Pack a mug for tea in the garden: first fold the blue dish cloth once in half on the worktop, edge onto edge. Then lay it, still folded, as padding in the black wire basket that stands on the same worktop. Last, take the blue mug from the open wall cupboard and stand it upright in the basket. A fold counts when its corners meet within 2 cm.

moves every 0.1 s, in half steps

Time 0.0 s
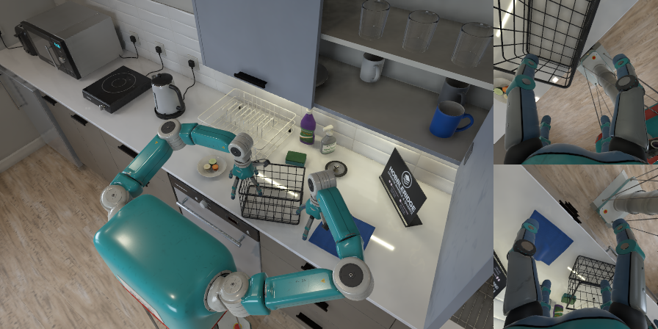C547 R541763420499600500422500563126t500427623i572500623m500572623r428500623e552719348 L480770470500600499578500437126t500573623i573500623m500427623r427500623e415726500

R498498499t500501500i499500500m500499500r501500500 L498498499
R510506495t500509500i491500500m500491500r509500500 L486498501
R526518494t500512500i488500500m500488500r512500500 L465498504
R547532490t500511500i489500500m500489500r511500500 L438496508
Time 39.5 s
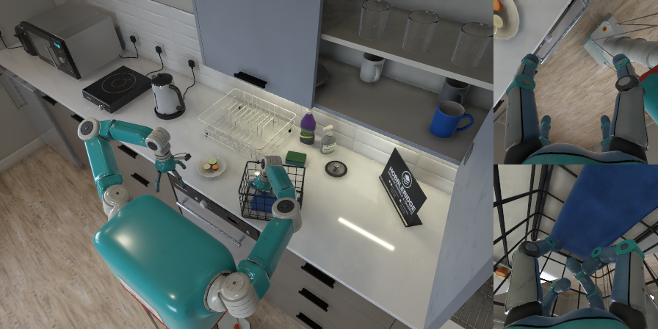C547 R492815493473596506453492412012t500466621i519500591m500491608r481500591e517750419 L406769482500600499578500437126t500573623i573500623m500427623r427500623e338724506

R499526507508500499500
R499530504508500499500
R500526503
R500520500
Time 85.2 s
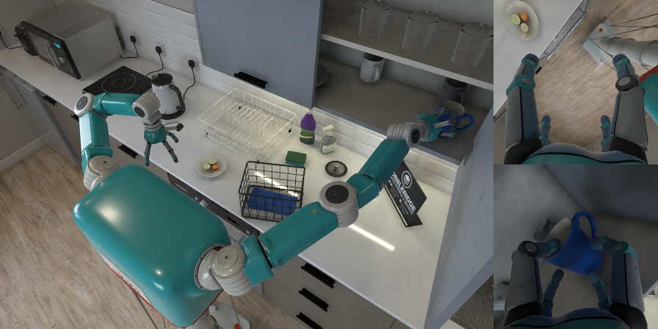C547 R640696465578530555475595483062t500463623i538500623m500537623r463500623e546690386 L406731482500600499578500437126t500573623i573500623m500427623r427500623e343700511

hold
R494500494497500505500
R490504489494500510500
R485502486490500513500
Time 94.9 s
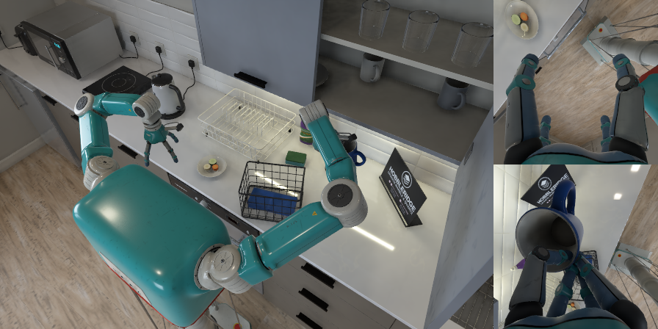C547 R553717455536592514413538470008t500485618i506500628m500506628r500500626e544673376 L406731482500600499578500437126t500573623i573500623m500427623r427500623e343700511

R426554546499512506500
R426556546499512506500
R426556546499512506500
R424558545499512506500
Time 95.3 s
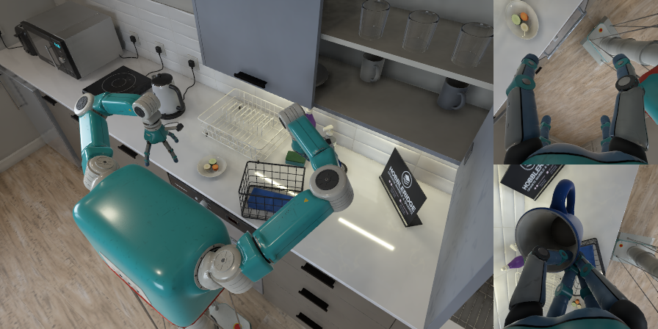C547 R537730465532594509408533478008t500485618i506500628m500506628r500500626e539677390 L406731482500600499578500437126t500573623i573500623m500427623r427500623e343700511

R424556545499514506500
R426556546499514506500
R426556546500512504500
R428554546500512504500
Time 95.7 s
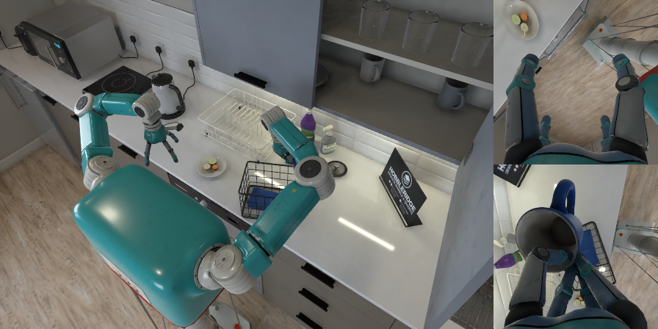C547 R521743475528596505405528487008t500485618i506500628m500506628r500500626e531684404 L406731482500600499578500437126t500573623i573500623m500427623r427500623e343700511

R429552544500514504500
R434548544500516504500
R442540542500516504500
R454528533501512503500
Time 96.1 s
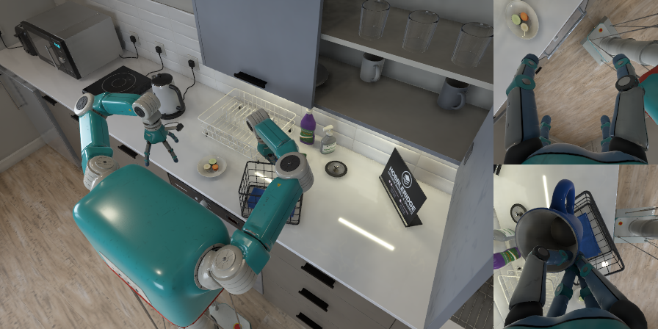C547 R508754485524597500403524497008t500485618i506500628m500506628r500500626e519693416 L406731482500600499578500437126t500573623i573500623m500427623r427500623e343700511

R469518521502508501500
R485506510
R495498501
hold
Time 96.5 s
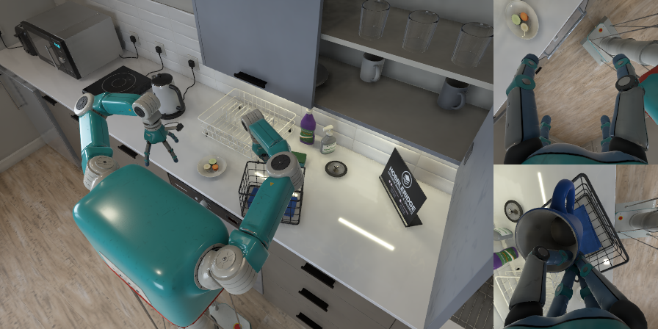C547 R504758488523597500403523501008t500485618i506500628m500506628r500500626e514695419 L406731482500600499578500437126t500573623i573500623m500427623r427500623e343700511

hold
E501502
E510518
E527547
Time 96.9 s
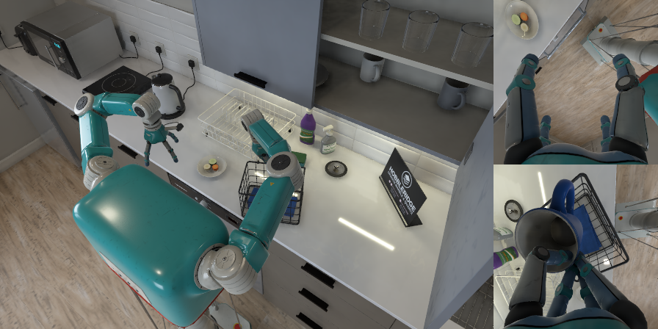C547 R504758488523597500403523501008t500485618i506500628m500506628r500500626e514695419 L406731482500600499578500437126t500573623i573500623m500427623r427500623e343700511

E544579
E556599
R498496499500502500500 E556600
Ri453500458r541500462 E545580
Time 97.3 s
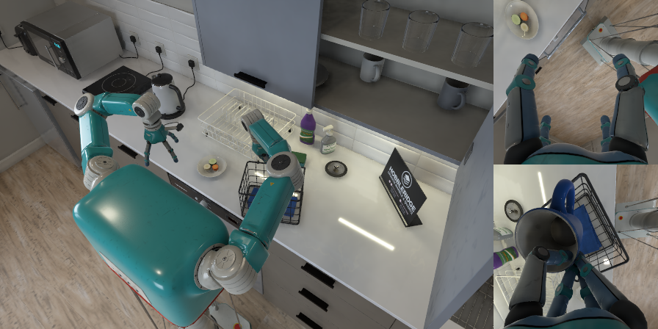C547 R504758488523597500403523501008t500485618i506500628m500506628r500500626e514695419 L406731482500600499578500437126t500573623i573500623m500427623r427500623e343700511

Ri454500458m500453458r540500461
R497494497
Ri455500458m500454458r538500461
Ri456500459m500455459r537500462
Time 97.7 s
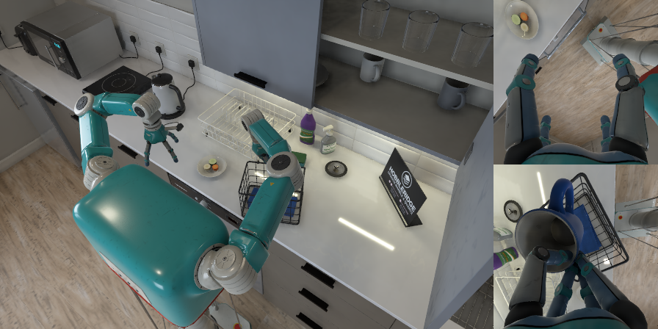C547 R504758488523597500403523502008t500485618i506500628m500506628r500500625e514695419 L406731482500600499578500437126t500573623i573500623m500427623r427500623e343700511

hold
Ri457500459m500456459r536500463
Ri458500459m500457459r535500463
R499504499i457500459m500456459r536500463
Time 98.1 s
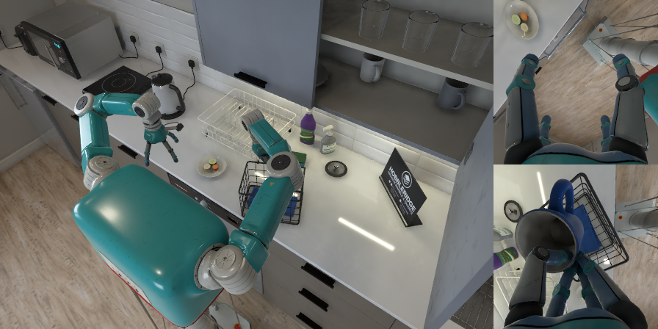C547 R504758488523597500403523502008t500485618i506500627m500506628r500500624e514695419 L406731482500600499578500437126t500573623i573500623m500427623r427500623e343700511

R499524499i456500460m500455459r537500464
R499548499r537500465
R499568499i455500460m500454459r538500465
R499578499
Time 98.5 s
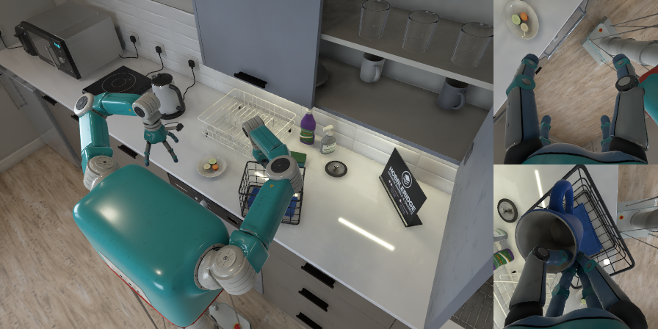C547 R504765488523597500403523502008t500485618i506500627m500506628r500500624e514701420 L406731482500600499578500437126t500573623i573500623m500427623r427500623e343700511

R499582499i454500460m500453459r539500465
R499584499i454500459r539500464
R499584499i453500459
R499582499m500452458r539500463
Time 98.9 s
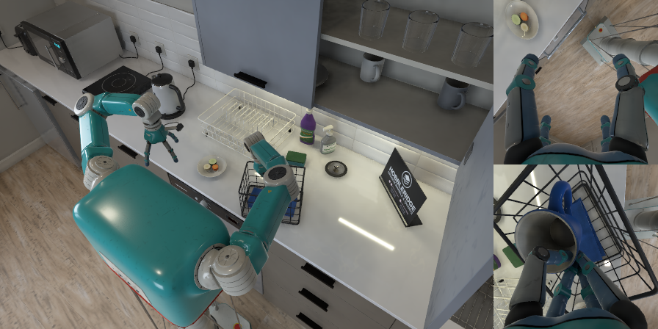C547 R504786488523597500403523502008t500485618i506500628m500507628r500500625e511712421 L406731482500600499578500437126t500573623i573500623m500427623r427500623e343700511

R499578499r540500463
R499566499i452500458
R499546499
R499532499500500497500
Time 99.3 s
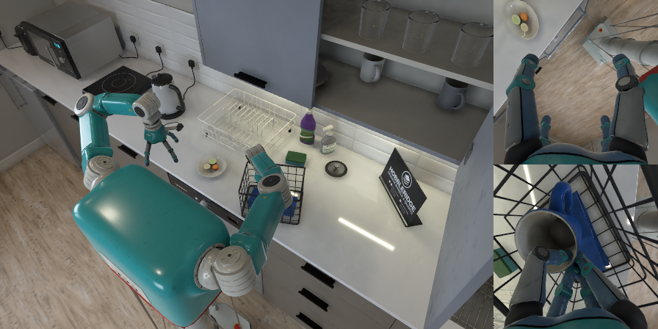C547 R503801488523597500403523502008t500485618i506500628m500506628r500500625e507722422 L406731482500600499578500437126t500573623i573500623m500427623r427500623e343700511

R497524497
R499520499
R499520499
R499516499
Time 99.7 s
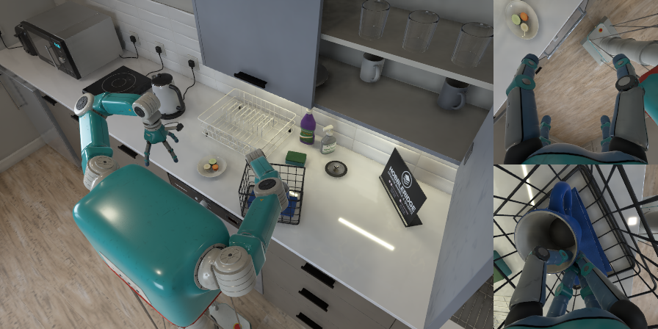C547 R503807488523597500403523502008t500485618i507500628m500506628r500500625e503727422 L406731482500600499578500437126t500573623i573500623m500427623r427500623e343700511

R499506499
hold
hold
R500498497
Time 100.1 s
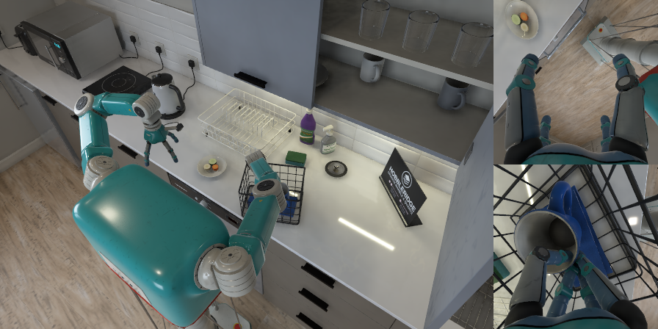C547 R503809488523597500403523502008t500486618i507500628m500506628r501500625e503728422 L406731482500600499578500437126t500573623i573500623m500427623r427500623e343700511

R500502497
hold
hold
hold
R500500500500500500500i452500459m500452459r540500464
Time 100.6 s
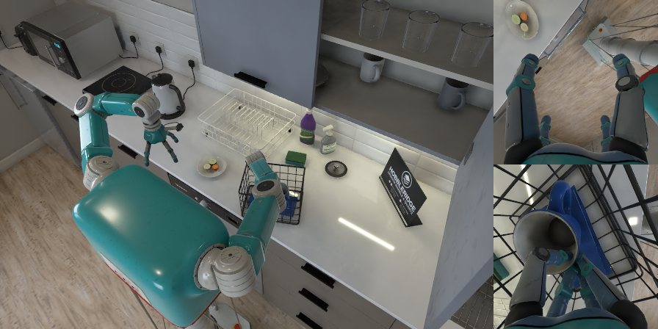C547 R503809488523597500403523502008t500486618i507500628m500506628r501500625e502728422 L406731482500600499578500437126t500573623i573500623m500427623r427500623e343700511

Rt500505497i465500474m500465474r527500478
Rt500494502i488500489m500488489r504500492
Rt500486505i514500495m500514495r478500498
Rt500485505i522500496m500522496r468500498
